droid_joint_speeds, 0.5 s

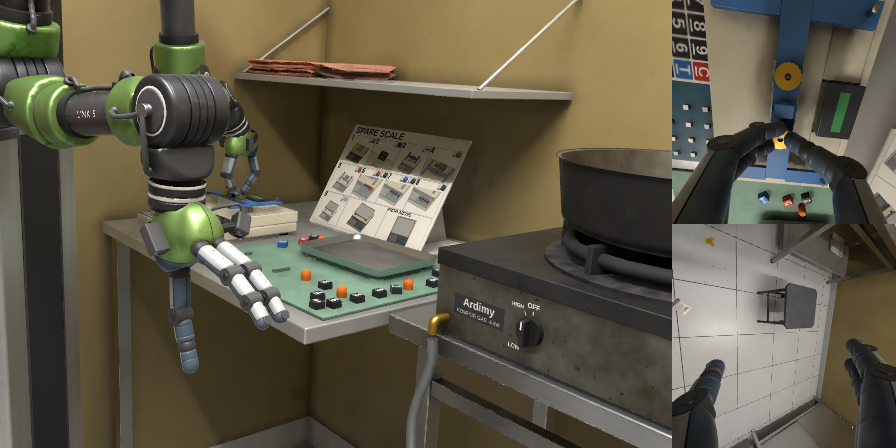R joints 35 -22 118 0 -100 0, 335 -397 148, 48 -34 -81, 66 -47 59, 126, tips 0 -75 146, 12 74 147, -12 74 147. L joints 93 5 86 31 -64 127, 108 686 106, 0 0 -100, 68 73 0, 3, tips 0 9 142, 12 -7 144, -12 -17 145. Torso joints 843. Base. Camera 497 -1076 423, -8 97 -21, 99 9 5

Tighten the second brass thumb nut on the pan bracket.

[0.00, 0.00, 0.00, 0.00, 0.00, 0.00, 0.00, 0.000, 0.000, 0.000, 0.000, 0.000, 0.000, 0.000, 0.000, 0.000, 0.00, 0.00, 0.00, 0.00, -0.02, -0.01, 1.00, 0.000, 0.007, 0.006, 0.000, -0.007, 0.004, 0.000, -0.006, 0.003, 0.000, 0.000, 0.000, 0.000]
